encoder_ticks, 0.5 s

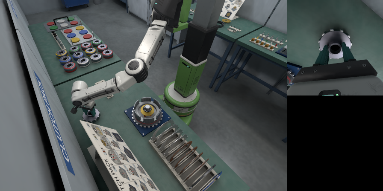R joints -37 70 100 59 -77 -71 115, 895 16 906, 0 0 -100, 63 -78 0, 43. Torso joints 575. Base. Camera 942 669 1721, -39 -53 -75, -81 58 1
1629,2845,3189,2722,1171,1238,3355,43,575,0,0,2048

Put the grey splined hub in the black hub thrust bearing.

1617,2863,3196,2752,1160,1230,3352,32,576,0,0,2048
